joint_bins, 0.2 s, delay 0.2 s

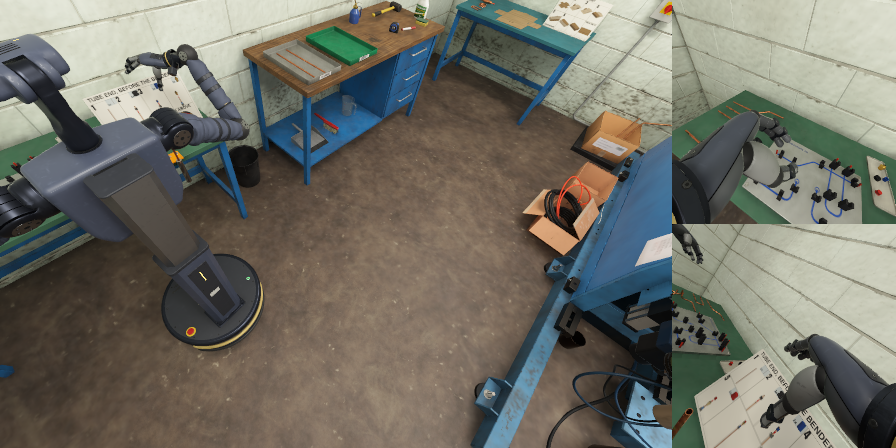R joints 10 54 32 116 97 -74 -21, 468 -353 370, 44 36 -82, 63 52 57, 96, tips 15 -12 123, 21 106 124, 4 106 125, -13 107 122, -28 104 102. L joints 30 86 -14 111 72 -54 83, 560 408 360, 45 -55 -71, -77 -64 0, 33, tips 15 -23 125, 24 -71 125, 7 -71 125, -10 -40 67, -22 -39 59. Torso joints 718. Base. Camera -788 78 1050, 29 -48 -83, -78 -62 8

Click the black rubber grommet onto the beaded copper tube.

128 128 128 128 128 128 128 255 128 128 128 128 128 128 128 128 128 128 128 128 128 128 128 127 129 128 128 129 130 128 88 128 128 128 128 128 128 128 128 128 128 128 128 128 128 128 128 149 127 111
